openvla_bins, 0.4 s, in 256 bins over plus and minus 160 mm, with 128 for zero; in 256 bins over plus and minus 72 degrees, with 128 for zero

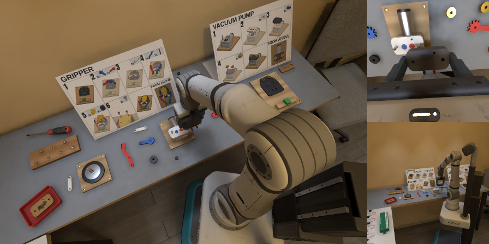R 29 -7 824, 4 47 88, 91 -39 17, 81. Base. Camera 1651, -3 -47 -88

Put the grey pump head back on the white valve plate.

95 139 134 128 128 128 168 128 128 128
